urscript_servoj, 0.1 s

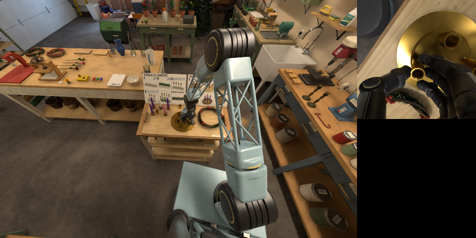R joints -24 47 4 112 -8 21 -15, 590 272 81, 0 0 -100, 65 76 0, 22, tips 0 -21 175, 30 12 175, 0 24 179, -30 12 176. Torso joints 705. Camera 10 220 964, 55 13 -83, 23 -97 0
servoj([-0.4176, 0.8202, 0.0702, 1.9634, -0.1449, 0.3657, -0.2614])
rq_move(218)
set_thumb([0.000, -0.021, 0.175])
set_index([0.030, 0.012, 0.175])
set_middle([0.000, 0.024, 0.179])
set_ring([-0.030, 0.012, 0.176])
set_torso([0.705])

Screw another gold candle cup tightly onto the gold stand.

servoj([-0.4960, 0.8179, -0.0242, 1.9633, 0.0541, 0.3642, 0.0555])
rq_move(243)
set_thumb([0.000, 0.001, 0.165])
set_index([0.030, 0.006, 0.173])
set_middle([0.000, 0.004, 0.173])
set_ring([-0.030, 0.005, 0.173])
